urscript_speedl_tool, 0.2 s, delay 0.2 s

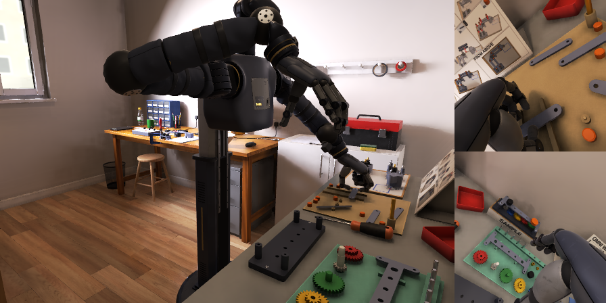R 171 74 574, 0 100 0, 81 0 -59, 96, tips 15 -12 123, 21 106 124, 4 106 125, -13 107 122, -28 104 102. L 450 362 938, 3 100 -1, -86 3 51, 15, tips 17 -26 107, 17 -68 108, 7 -44 74, -10 -40 66, -22 -39 59. Base. Camera 388, 0 22 97, 100 0 0

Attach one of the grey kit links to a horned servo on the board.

speedl(in_tool([0.000, 0.000, 0.000, 0.00, 0.00, 0.00]), a=5) # right
rq_move(0) # right
set_thumb([0.000, 0.000, 0.000]) # right
set_index([0.000, 0.000, 0.000]) # right
set_middle([0.000, 0.000, 0.000]) # right
set_ring([0.000, 0.000, 0.000]) # right
set_little([0.000, 0.000, 0.000]) # right
speedl(in_tool([-0.003, 0.004, 0.025, 0.00, 0.00, 0.02]), a=5) # left
rq_move(216) # left
set_thumb([0.000, 0.000, 0.000]) # left
set_index([0.000, 0.000, 0.000]) # left
set_middle([0.000, 0.000, 0.000]) # left
set_ring([0.000, 0.000, 0.000]) # left
set_little([0.000, 0.000, 0.000]) # left
set_base([0.000, 0.000, 0.00])
